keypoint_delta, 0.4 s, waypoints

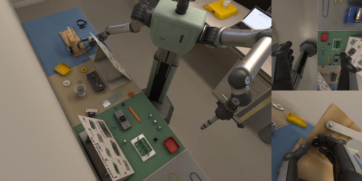R -397 1233 1219, -84 7 -53, -45 -64 62, 24, tips 0 -24 145, 23 12 147, 0 18 147, -23 12 147. L 465 833 370, 0 100 0, -88 0 -48, 126, tips 0 76 145, 23 -74 147, 0 -74 147, -23 -74 147. Base. Camera 2160, 7 84 53, 100 -8 0

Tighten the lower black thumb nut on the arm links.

R502502497497497504501502499t500502499i500496499m500500500r500498500 L500500500 B500500500
